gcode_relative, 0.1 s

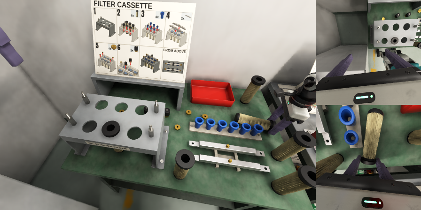R 529 -496 33, 0 0 -100, 95 -32 0, 59. L 400 389 428, 0 0 -100, 0 -100 0, 128. Base. Head 3 49. Camera 148 4 592, 65 4 -76, 5 -100 0

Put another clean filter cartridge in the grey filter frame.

T1 G91 G1 X1.9 Y4.3 Z13.0 A0.0 B0.0 C0.0 S55.9
